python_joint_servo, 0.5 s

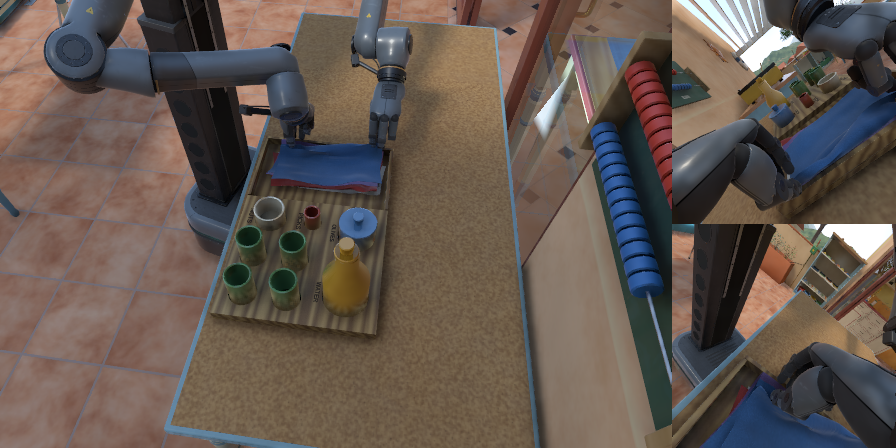R joints -5 66 -23 125 86 -70 -73, 340 -248 55, 1 -7 -100, -25 96 -7, 13, tips 24 43 122, 26 73 125, 6 73 124, -13 40 67. L joints 61 22 -92 81 54 -11 13, 519 -183 59, 8 -30 -95, -25 92 -31, 8, tips 20 -24 124, 24 -48 121, 6 -49 120, -13 -40 67. Torso joints 738. Base. Camera 736 -952 836, -22 54 -81, 92 39 0
right.servo_j([-0.095, 1.153, -0.407, 2.178, 1.493, -1.229, -1.269])
right.gripper.move(0.013)
right.move_thumb(0.024, 0.043, 0.122)
right.move_index(0.026, 0.073, 0.125)
right.move_middle(0.006, 0.073, 0.124)
right.move_ring(-0.013, 0.040, 0.067)
left.servo_j([1.066, 0.390, -1.598, 1.421, 0.939, -0.187, 0.230])
left.gripper.move(0.008)
left.move_thumb(0.020, -0.024, 0.124)
left.move_index(0.024, -0.048, 0.121)
left.move_middle(0.006, -0.049, 0.120)
left.move_ring(-0.013, -0.040, 0.067)
torso.move(0.738)
base.move(0.000, 0.000, 0.000)

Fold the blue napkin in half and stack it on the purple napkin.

right.servo_j([-0.097, 1.194, -0.364, 2.199, 1.519, -1.252, -1.254])
right.move_index(0.026, 0.074, 0.125)
right.move_middle(0.006, 0.072, 0.124)
left.move_thumb(0.021, -0.024, 0.124)
